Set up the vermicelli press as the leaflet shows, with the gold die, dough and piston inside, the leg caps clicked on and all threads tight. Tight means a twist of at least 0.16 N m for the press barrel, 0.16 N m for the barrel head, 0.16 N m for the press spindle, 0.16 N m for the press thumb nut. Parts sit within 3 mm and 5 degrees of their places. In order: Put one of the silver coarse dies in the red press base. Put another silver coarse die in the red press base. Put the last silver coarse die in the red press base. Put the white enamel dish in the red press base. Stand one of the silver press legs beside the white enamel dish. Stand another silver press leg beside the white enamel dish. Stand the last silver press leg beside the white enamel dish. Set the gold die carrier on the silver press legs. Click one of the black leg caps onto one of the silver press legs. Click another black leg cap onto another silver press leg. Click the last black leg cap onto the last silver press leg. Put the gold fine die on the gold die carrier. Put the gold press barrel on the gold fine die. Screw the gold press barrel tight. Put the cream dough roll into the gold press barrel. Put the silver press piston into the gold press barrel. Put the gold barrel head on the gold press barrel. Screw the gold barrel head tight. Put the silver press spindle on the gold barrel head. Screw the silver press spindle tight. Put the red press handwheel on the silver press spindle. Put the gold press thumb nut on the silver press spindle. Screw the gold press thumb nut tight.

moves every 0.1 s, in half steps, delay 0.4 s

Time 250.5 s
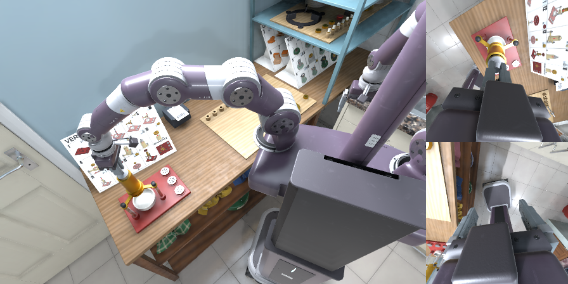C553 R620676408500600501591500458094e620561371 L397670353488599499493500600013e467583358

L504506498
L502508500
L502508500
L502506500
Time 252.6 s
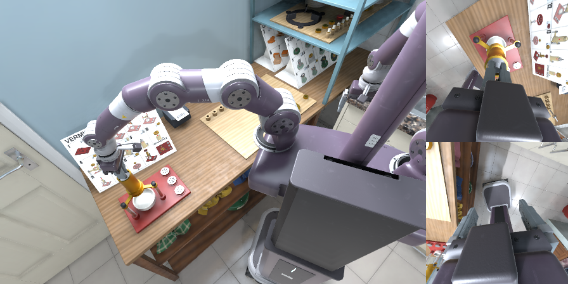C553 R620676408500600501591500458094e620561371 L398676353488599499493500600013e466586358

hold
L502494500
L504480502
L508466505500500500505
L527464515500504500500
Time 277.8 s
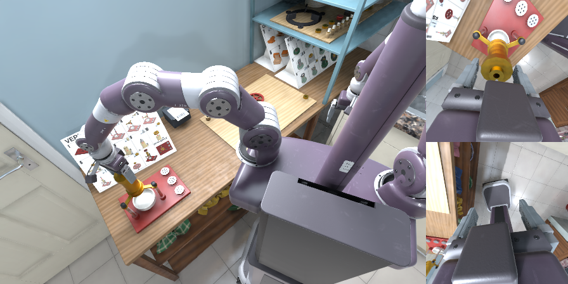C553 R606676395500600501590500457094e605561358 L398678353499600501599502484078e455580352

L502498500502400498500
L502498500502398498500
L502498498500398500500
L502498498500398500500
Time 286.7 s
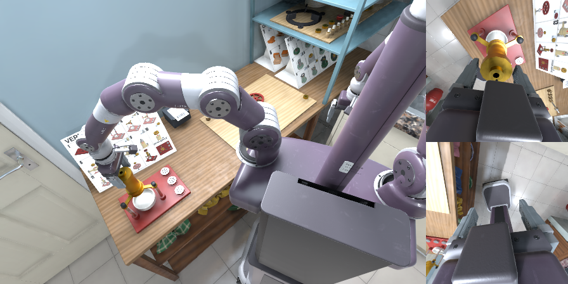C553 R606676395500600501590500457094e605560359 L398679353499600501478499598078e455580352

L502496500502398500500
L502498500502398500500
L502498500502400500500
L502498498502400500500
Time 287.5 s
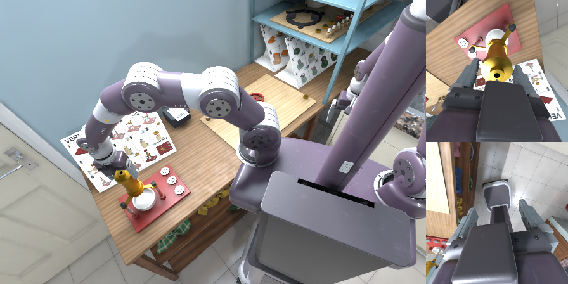C553 R606676395500600501590500457094e605560359 L398679353499600501402499480078e455580352

L502498498500406500500
L504498498500442500500
L504498500500480500500
L502498500
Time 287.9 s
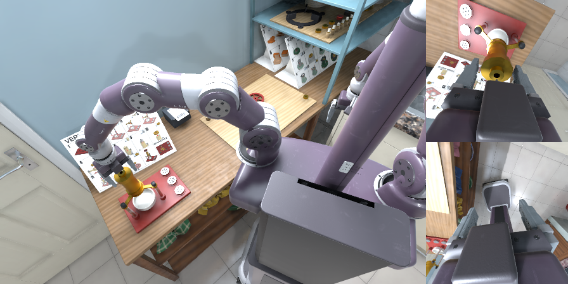C553 R606676395500600501590500457094e605560359 L398679353499600501445500417078e454580352

L502498500500500500475
hold
hold
hold
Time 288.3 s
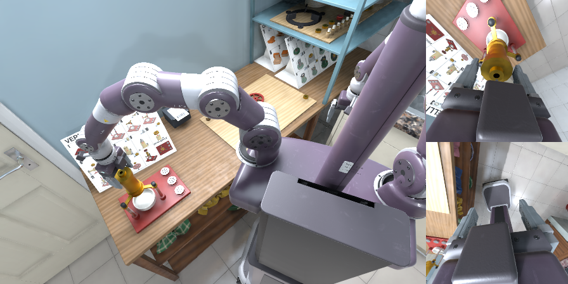C553 R606676395500600501590500457094e605560359 L398679353499600500478500402078e454580352

hold
hold
L502498498500544502500
L502498498500588502500
L502498500498602502500
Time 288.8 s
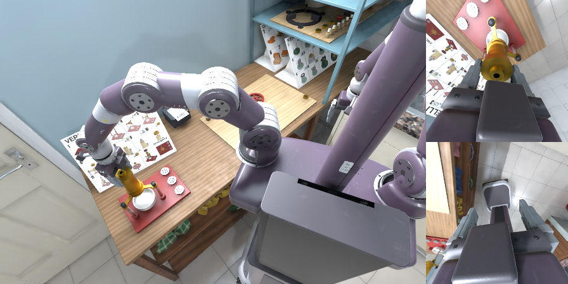C553 R606676395500600501590500457094e605560359 L398679353499600500478500402066e454580352

L502498500498600502500
L500498498498600502500
L500498498498602502500
L502498498498604504500
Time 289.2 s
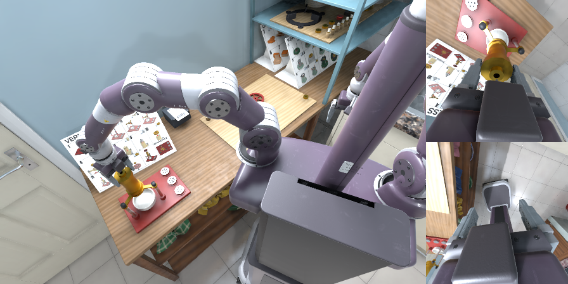C553 R606676395500600501590500457094e605560359 L398679353499600501432500427066e454580352

L500498498498602504500
L500498498498602504500
L500498500498602504500
L500498500500602504500
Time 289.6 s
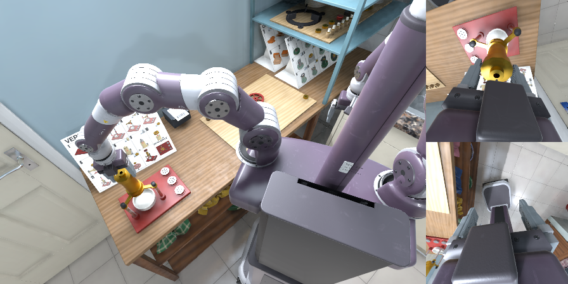C553 R606676395500600500590500457094e605560359 L398679353500600501400500496066e454580352

L500498500500602502500
L500498500500602502500
L502498500500602502500
L502498498500602502500
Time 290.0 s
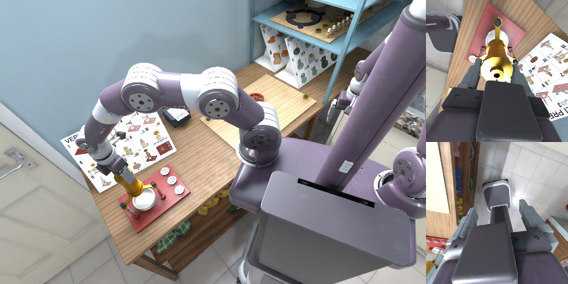C553 R606676395500600500590500457094e605560359 L398679353500600500433499574066e454580352

L502498498498602502500
L502498500498602502500
L502498500498602502500
L502498498498602502500
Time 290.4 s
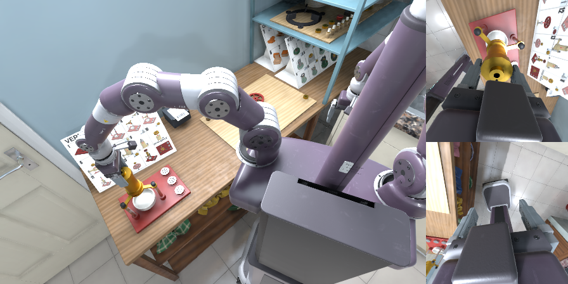C553 R606676395500600501590500457094e605560359 L398679353499600501495499600066e454580352

L500498498496602502500
L500498500496602504500
L502498500498602504500
L502498498498602504500
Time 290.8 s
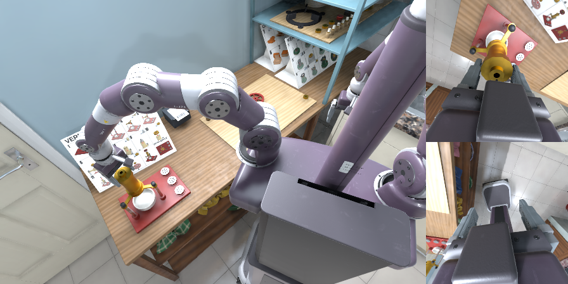C553 R606676395500600501590500457094e605560359 L398679353500600502573499568066e454580351

L500498498498602504500
L500498500498602504500
L500498500500602504500
L502498500500602504500
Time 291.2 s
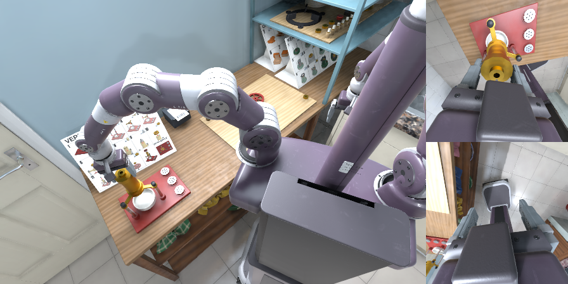C553 R606676395500600501590500457094e605560359 L398679353500600501600500507066e454581352

L502498500500602504500
L502498500500602504500
L502498500500594502500
L502498500500558500500
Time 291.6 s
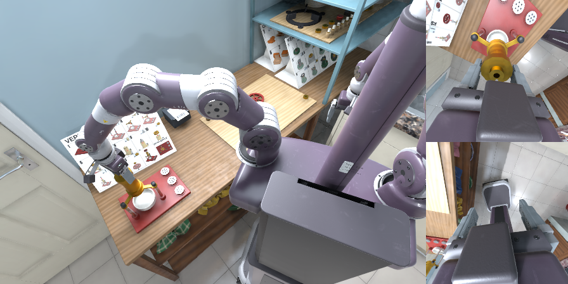C553 R606676395500600501590500457094e605560359 L398679353500600500568500427066e454581352

hold
hold
L502498498502500500500
hold
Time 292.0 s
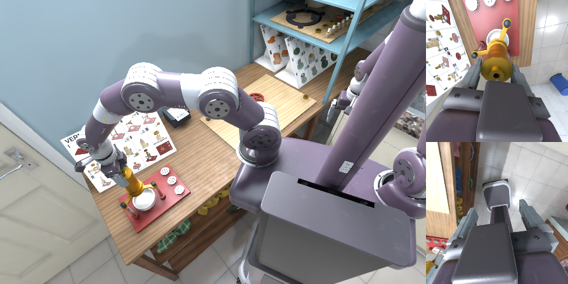C553 R606676395500600501590500457094e605560359 L398679353499600500521500402066e454580352

L502498500
hold
L502498500500500500514
L502498500500500500513
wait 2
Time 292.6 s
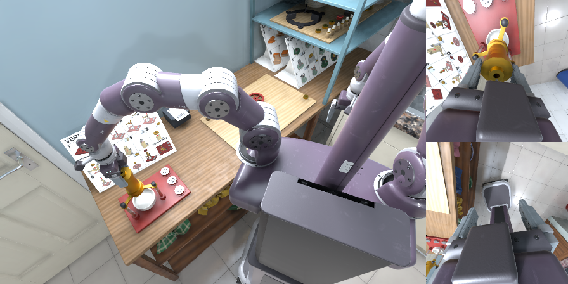C553 R606676395500600500590500457094e605560359 L398679353499600500520500402066e454580352

L502498498502484500500
L502498498502446500500
L502498500502414500500
L502498500502404500500
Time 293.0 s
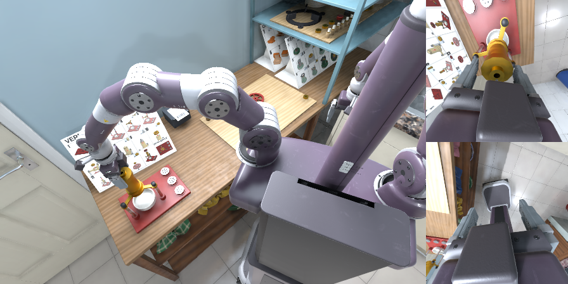C553 R606676395500600501590500457094e605560359 L398679353499600500520500402079e454580352

L502498500502402500500
L502498500500402500500
L502496500500402498500
L502498500502402498500
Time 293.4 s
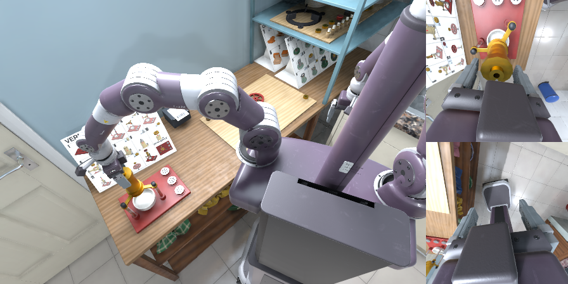C553 R606676395500600501590500457094e605560359 L398679353499600501568502427079e454580352

L502498498502402500500
L502498498502402500500
L502498500502402500500
L502498500502402500500
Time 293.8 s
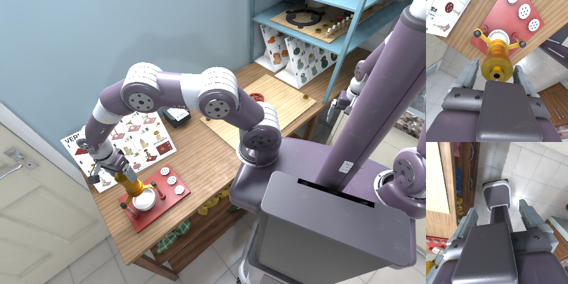C553 R606676395500600501590500457094e605560359 L398679353499600501600501493079e454580352

L502498500502402498500
L502498500502402498500
L502498498502402500500
L502498498502402500500
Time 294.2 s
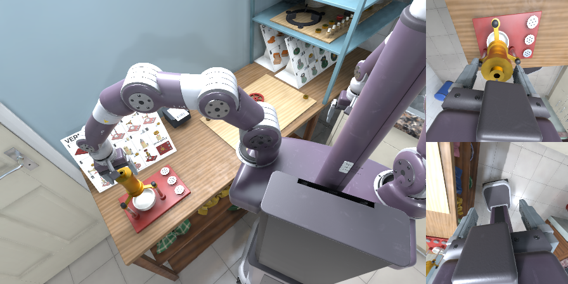C553 R606676395500600501590500457094e605560359 L398679353498600501577501563079e454580352

L502498500502418500500
L502498500500456500500
hold
L502496500500498500500
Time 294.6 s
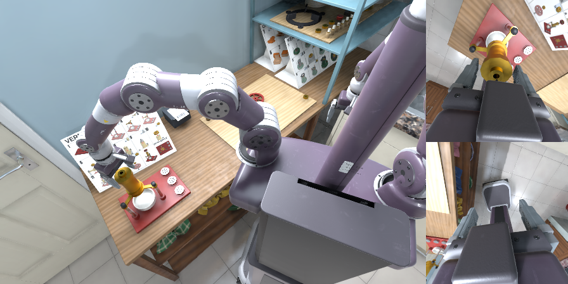C553 R606676395500600501590500457094e605560359 L398679353499600501523499597079e454580352

L502496500500500500474
hold
hold
hold
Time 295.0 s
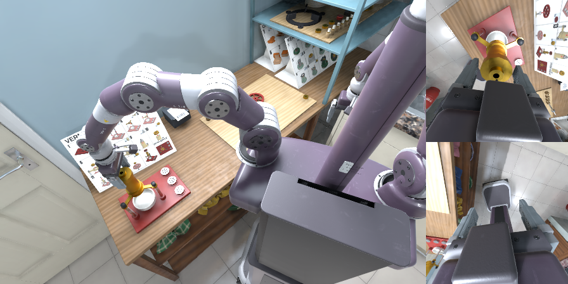C553 R606676395500600501590500457094e605560359 L398679353499600500494499600079e454580352

hold
hold
L502500500500544500500
L502500500500588500500
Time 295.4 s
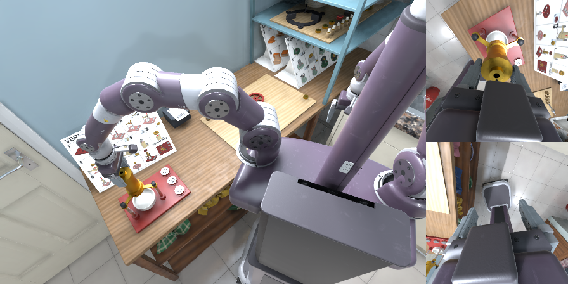C553 R606676395500600501590500457094e605560359 L398679353499600500494500600065e454580352

L502500500498602500500
L502502500498602502500
Re500500502 L504504500498602502500e504510502
L504506500498602502500
L504506500496604502500
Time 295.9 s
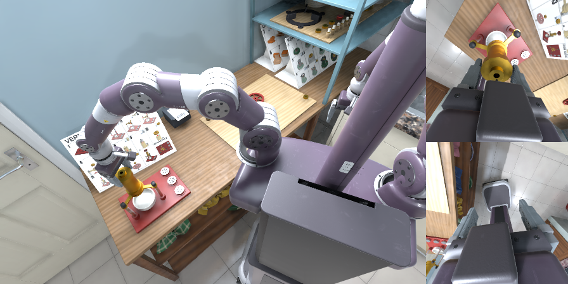C553 R606676395500600501590500457094e605560359 L398679353499600501544499590065e454580352

L502508500496600502500
L502510500498588502500
L502510500498574502500
L504510500498558502500
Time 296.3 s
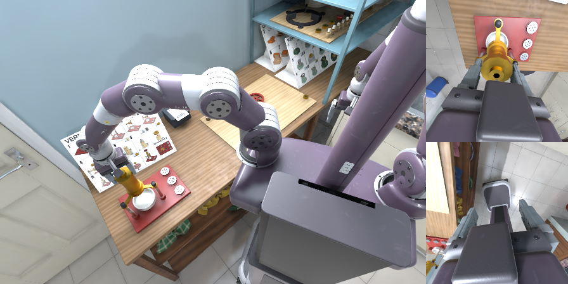C553 R606676395500600501590500457094e605560359 L398679353499600501595500532065e454581352

L502510500500546500500
L502508500500534500500
L504508500500524502500
L504508500500514502500
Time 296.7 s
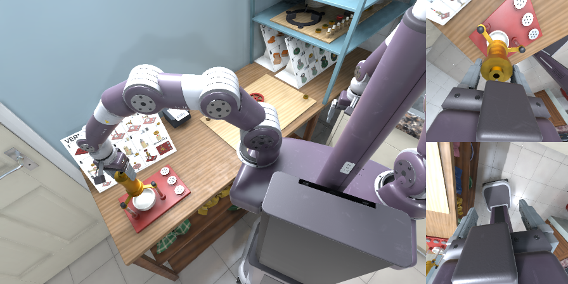C553 R606676395500600500590500457094e605560359 L398680353499600501596501472065e454582352

hold
L504508500500502500500
hold
hold
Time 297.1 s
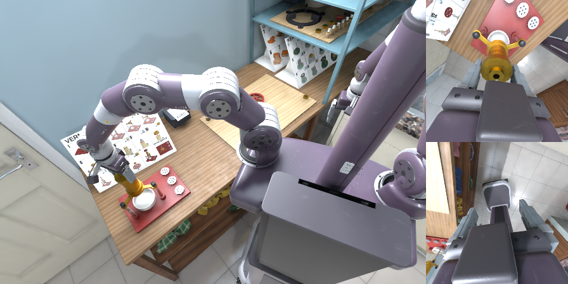C553 R606676395500600501590500457094e605560359 L398680353499600501591502458065e454582352

hold
hold
L502508500500508500500
L502508500500514500500
L504508500500510500500
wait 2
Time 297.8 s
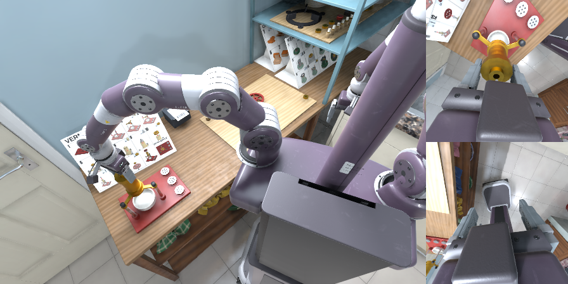C553 R606676395500600501590500457094e605560359 L398680353499600501590501456065e454582352

L502502500
L502496498500500500514
L502496498500500500511
L504496500
hold
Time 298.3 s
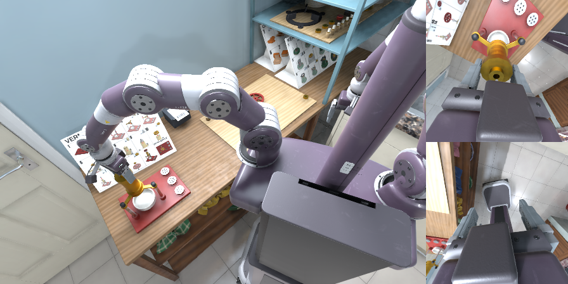C553 R606676395500600501590500457094e605560359 L398680353499600501588501452065e454582352

L504496498
hold
L502494500
L502480500
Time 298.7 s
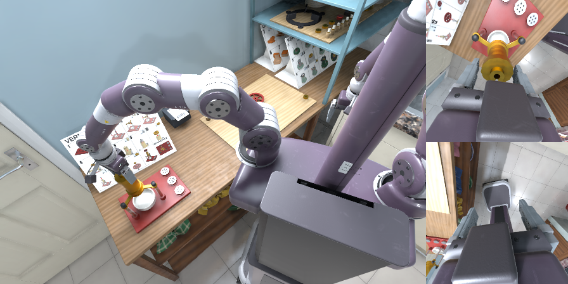C553 R606676395501600501590500457094e605560359 L398680353499600501588501452076e455581352

L502464500
L504452500500498502500
L507448507500496500496
L517460530500486500500
